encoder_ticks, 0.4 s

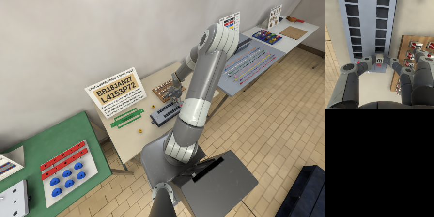R joints 55 41 25 117 -43 33 -21, 452 -261 70, 1 0 -100, 99 14 1, 15, tips 0 -20 176, 30 97 176, 0 18 178, -30 97 176. Torso joints 898. Base. Camera -1 122 872, 46 -26 -85, -50 -87 0
2678,2511,2334,3384,1561,2427,1806,15,0,-20,176,30,97,176,0,18,178,-30,97,176,898,0,0,2048

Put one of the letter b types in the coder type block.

2679,2510,2335,3384,1561,2428,1805,21,0,-24,176,30,97,176,0,22,178,-30,97,176,898,0,0,2048
